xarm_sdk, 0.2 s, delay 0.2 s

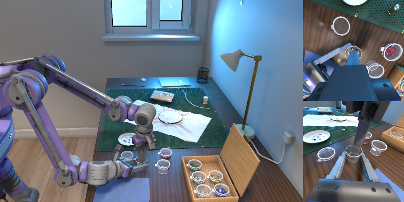R 636 -65 16, 64 65 -41, 71 -71 0, 45. L 643 -64 29, -5 11 -99, 92 39 0, 0. Camera 602 -924 753, 8 89 -46, 100 -8 2
right.set_servo_cartesian([636.4, -65.3, 16.3, 179.6, -65.8, 45.4])
right.set_gripper_position(478)
left.set_servo_cartesian([643.2, -64.3, 28.9, 179.9, -7.1, 112.8])
left.set_gripper_position(2)

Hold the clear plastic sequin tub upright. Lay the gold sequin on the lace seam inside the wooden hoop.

right.set_servo_cartesian([636.3, -65.3, 16.2, 179.7, -65.8, 45.3])
right.set_gripper_position(447)
left.set_servo_cartesian([642.8, -63.8, 66.7, 180.0, -7.1, 112.9])
left.set_gripper_position(24)
